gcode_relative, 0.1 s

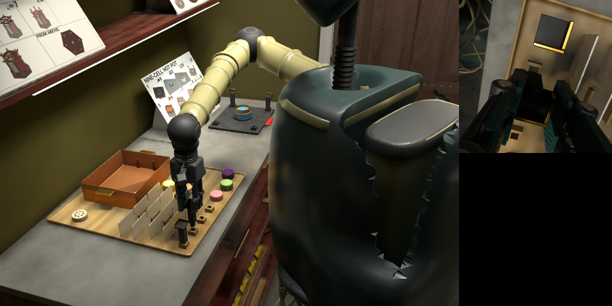R 391 191 104, 0 0 -100, 90 43 0, 29. Base. Camera -477 794 828, 66 -58 -47, -67 -74 -3

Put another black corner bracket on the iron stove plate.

G91 G1 X9.7 Y-15.0 Z9.1 A-0.2 B0.0 C-4.6 S19.4
